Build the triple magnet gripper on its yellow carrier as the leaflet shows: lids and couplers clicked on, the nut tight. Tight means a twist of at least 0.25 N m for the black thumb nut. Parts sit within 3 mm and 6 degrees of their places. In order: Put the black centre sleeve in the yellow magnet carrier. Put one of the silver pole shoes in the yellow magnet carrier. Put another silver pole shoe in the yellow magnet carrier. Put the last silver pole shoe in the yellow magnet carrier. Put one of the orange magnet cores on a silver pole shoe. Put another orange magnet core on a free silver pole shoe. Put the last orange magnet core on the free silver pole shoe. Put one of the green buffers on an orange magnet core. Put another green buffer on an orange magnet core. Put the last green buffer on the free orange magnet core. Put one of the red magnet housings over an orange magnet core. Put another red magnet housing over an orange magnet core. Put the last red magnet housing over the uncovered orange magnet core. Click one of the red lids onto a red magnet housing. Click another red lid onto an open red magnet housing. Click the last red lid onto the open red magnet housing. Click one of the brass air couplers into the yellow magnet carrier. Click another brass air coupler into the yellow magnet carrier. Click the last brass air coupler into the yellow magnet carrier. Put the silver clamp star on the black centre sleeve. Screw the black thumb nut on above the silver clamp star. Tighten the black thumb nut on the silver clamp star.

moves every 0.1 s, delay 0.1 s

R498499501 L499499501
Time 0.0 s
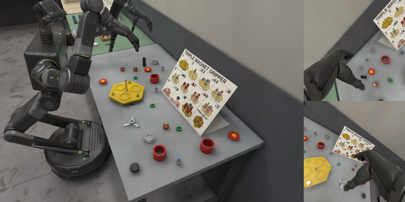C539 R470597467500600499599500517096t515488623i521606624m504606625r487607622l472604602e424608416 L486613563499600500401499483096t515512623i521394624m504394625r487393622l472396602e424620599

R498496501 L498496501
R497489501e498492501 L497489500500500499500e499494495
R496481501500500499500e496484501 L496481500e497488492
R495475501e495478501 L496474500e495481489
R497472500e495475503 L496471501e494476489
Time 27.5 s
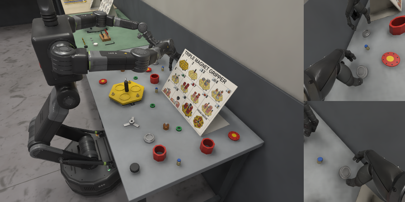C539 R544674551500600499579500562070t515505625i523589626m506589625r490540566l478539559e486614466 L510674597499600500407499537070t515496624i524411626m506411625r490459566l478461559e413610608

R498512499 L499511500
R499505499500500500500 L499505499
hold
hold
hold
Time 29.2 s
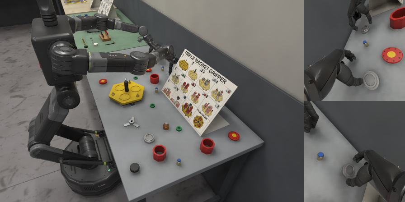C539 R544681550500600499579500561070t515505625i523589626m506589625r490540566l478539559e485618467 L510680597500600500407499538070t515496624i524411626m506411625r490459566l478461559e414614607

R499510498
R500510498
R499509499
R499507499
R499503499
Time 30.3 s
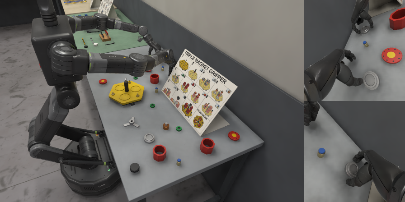C539 R544688550500600499579500561065t515506625i523587626m506586625r490540566l478539559e483621469 L510679597500600500407499538070t515496624i524411626m506411625r490459566l478461559e413613607

Rt500510500i500488500m500489500 L483483498
Rt500502500i500499500m500499500 L477485497e480487514
Rt501513498i500495499m500496498r500500498l501500498 L476489498
Rt502523496i499491498m500491497r500500497 L478496498
Rt502526495i499488498m500488496l501501497 L484505498
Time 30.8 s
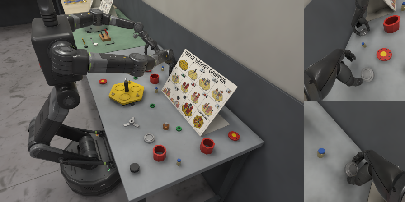C539 R544687550500600499579500561051t515513625i524579626m506577626r490540566l478539559e483621469 L502672597500600501407500538070t515496624i524411626m506411625r490459566l478461559e405608613

R499497499t502527494i499485497m500485496r500500497 L490512498
R499492499r500500497l501500498 L496515498
R497486497500499500500r500500497l500500498 L498514498
R489477492500495500500i498486498r500500497l500500498 L499510498
R479470485501491500500e518485464 L500505499
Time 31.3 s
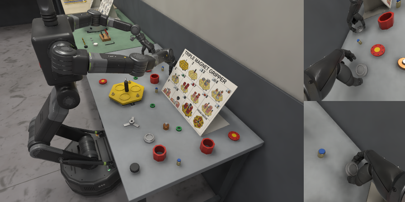C539 R543686550500600499579500562048t515514624i525578625m506576625r490540561l479540555e484620468 L497678597499600500407499538070t515496624i524411626m506411625r490459566l478461559e401610615

R469470477501487500500r500501497l500501498e518484451
R461472471500483500500e514486447 L499499498
R456477468499481501500e509490449
R455479468500480501500t502527494r500501498l500501498e505491452
R456484469500480501500e502491457
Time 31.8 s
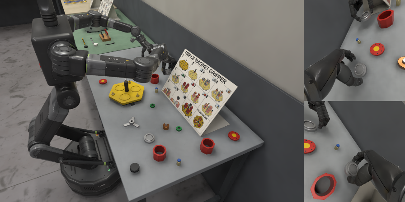C539 R530674541502600500564499577048t516514624i524578625m506576625r490541558l478541553e491613443 L497680597500600500407499538070t515496624i524411626m506411625r490459566l478461559e401611614

R457485470500480501500
R458487471500480501500r499501499
R457489470500480501500
R456491470500480501500
R456494470499480501500
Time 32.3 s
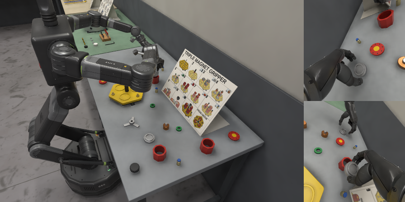C539 R505666524502600500530499595048t516514624i524578625m506576625r490542556l478542551e490610422 L497680597500600500407499538070t515496624i524411626m506411625r490459566l478461559e401611614

R456497470499480501500e492497470
R457500470500481501500e491497473
R460505472500482501500e491499476
R466511476500484501500e492503481
R477519484500489501500
